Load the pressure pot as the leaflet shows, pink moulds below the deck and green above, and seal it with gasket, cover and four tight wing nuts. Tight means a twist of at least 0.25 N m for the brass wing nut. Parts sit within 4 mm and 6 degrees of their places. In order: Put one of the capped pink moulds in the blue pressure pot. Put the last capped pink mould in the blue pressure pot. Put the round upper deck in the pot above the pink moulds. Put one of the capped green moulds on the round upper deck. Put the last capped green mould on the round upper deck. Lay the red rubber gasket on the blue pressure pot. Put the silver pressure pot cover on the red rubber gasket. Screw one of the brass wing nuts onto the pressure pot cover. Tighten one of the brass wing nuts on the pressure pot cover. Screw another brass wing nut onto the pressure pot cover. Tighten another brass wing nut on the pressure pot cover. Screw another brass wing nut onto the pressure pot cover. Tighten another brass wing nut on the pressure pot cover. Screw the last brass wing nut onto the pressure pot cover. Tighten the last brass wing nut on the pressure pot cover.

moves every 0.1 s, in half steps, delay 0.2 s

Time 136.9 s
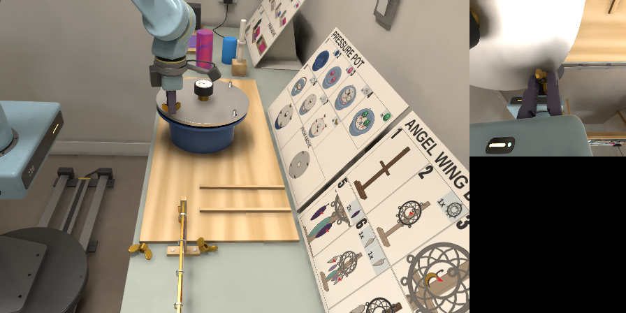C537 R475608430500600499525499403014e411506440

R500498500500536500500
R500498500500530498500
R500498500500522498500
R500498500500512500500
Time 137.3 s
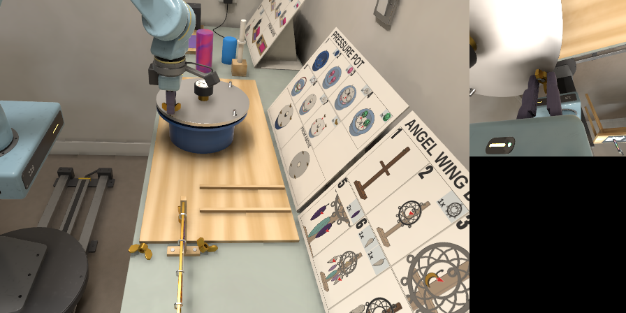C537 R474608430499600500498500400014e411506442

hold
hold
R500498500500500500516
hold
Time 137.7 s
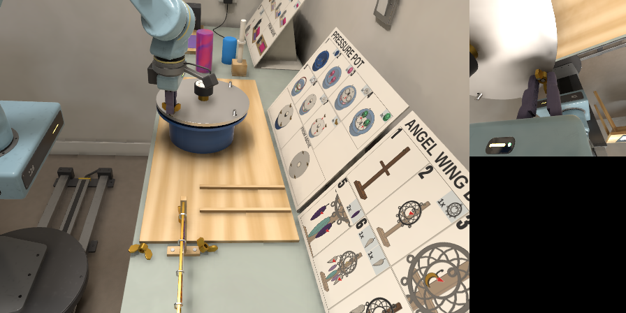C537 R474608430500600500490500400014e411506443

hold
hold
hold
hold
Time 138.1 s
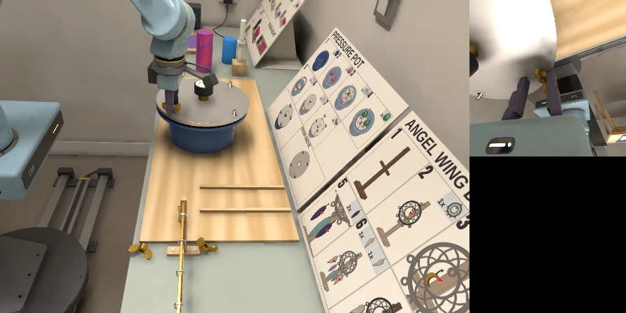C537 R474607429500600500490500400030e411506443

R500496498
R500492496
R500482496
R500474498
R498472500
R500480498500492500500
